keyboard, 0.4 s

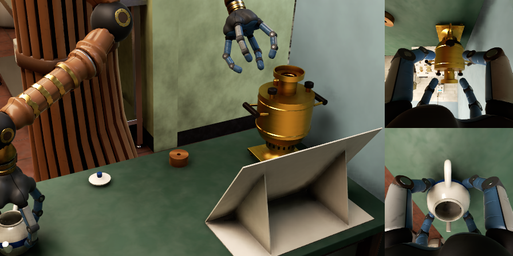R -414 862 1022, 0 100 0, 79 1 -61, 96, tips 0 -58 178, 56 0 178, 0 58 179, -59 1 178. L 217 639 1616, 30 68 -67, 44 52 73, 95, tips 0 57 179, 57 0 178, 0 -57 179, -57 0 179. Base. Camera 908, 1 48 88, 100 -3 0

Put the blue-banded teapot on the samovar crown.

R> r11 x15 L> x1
